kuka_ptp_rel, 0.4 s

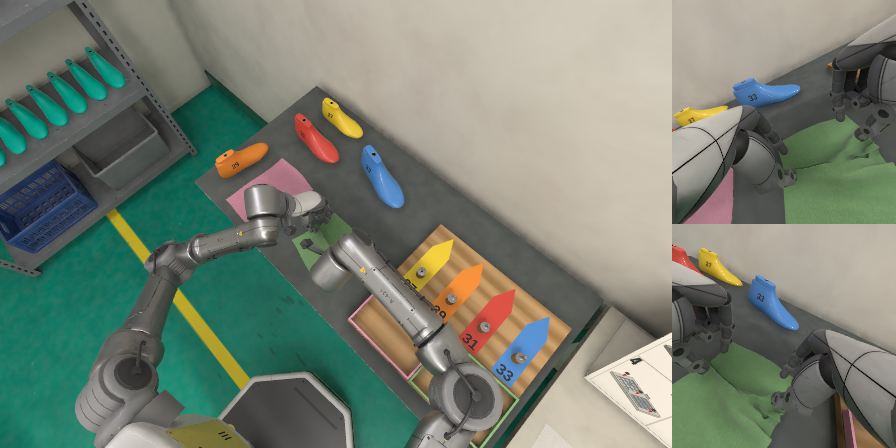R joints 83 20 -69 86 -131 80 -86, 618 150 50, -1 23 -97, 99 -11 -3, 13, tips 15 30 135, 17 72 136, 6 47 80, -11 44 72. L joints 29 47 -18 120 48 -85 44, 626 265 43, -5 -22 -97, -99 11 3, 13, tips 15 -30 134, 16 -71 135, 7 -47 80, -11 -44 71. Torso joints 604. Base. Camera 386 -86 978, 26 31 -91, 65 -76 -7

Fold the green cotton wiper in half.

R: PTP_REL {A1 -0.03, A2 0.02, A3 -0.03, A4 -0.20, A5 0.00, A6 -0.18, A7 -0.15}
R: GRIP(13.2)
L: PTP_REL {A1 0.73, A2 0.01, A3 0.04, A4 -0.28, A5 0.37, A6 -0.39, A7 0.08}
L: GRIP(13.7)
